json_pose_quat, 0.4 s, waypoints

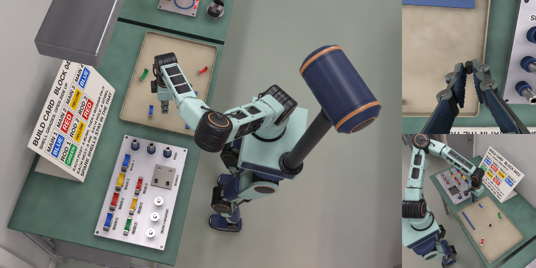R 420 -6 125, -2 5 -100, -33 94 5, 13. Base. Camera 256 789 1641, 0 -43 -90, -97 -21 10
{"arm": {"position": [0.420, -0.006, 0.125], "rotation": [0.006, 0.165, -0.986, -0.026], "gripper": 0.013}, "base": [0.000, 0.000, 0.000]}

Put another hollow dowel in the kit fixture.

{"arm": {"position": [0.403, 0.146, 0.126], "rotation": [0.011, 0.164, -0.985, -0.053], "gripper": 0.000}}
